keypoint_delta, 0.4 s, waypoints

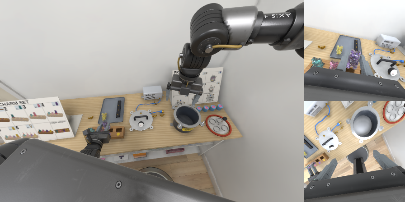R 133 358 308, 0 100 0, 97 0 -25, 110. L -292 580 290, -5 34 94, 100 0 6, 33. Base. Camera 1493, 0 77 64, 100 0 0

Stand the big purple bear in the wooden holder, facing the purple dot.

R500500500500500501500500501 L500522502467500497533500501 B500500500
